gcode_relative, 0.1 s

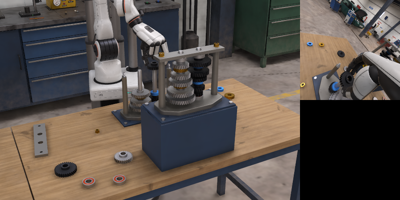R 446 204 1048, 0 0 -100, 62 78 0, 55, tips 22 26 177, 34 102 178, 9 102 178, -14 61 79, -31 59 72. Base. Camera 2159 -73 1676, -90 13 -43, 16 99 -2

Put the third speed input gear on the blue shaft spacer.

G91 G1 X0.2 Y-0.2 Z-1.9 A0.0 B0.0 C0.0 S39.7
